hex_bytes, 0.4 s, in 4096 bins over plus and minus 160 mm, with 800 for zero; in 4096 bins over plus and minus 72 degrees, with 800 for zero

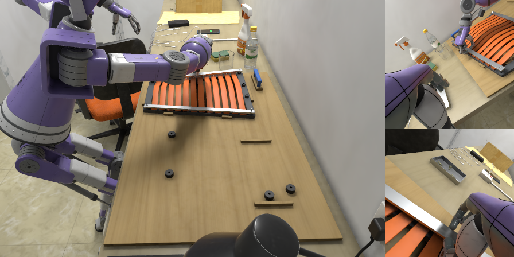R -6 669 1298, 0 100 0, -18 0 98, 7, tips 18 31 107, 18 61 108, 6 45 63, -10 40 59. L -343 494 1433, 0 100 0, -100 0 -1, 96, tips 15 12 123, 21 -106 124, 4 -106 125, -13 -107 122. Base. Camera 1479, -2 61 79, 100 3 0

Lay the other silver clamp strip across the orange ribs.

7FF7FF8277FD814800FFF800800800800800800800800800800800800800800800800800800000800800800800800800800800800800800800800800800
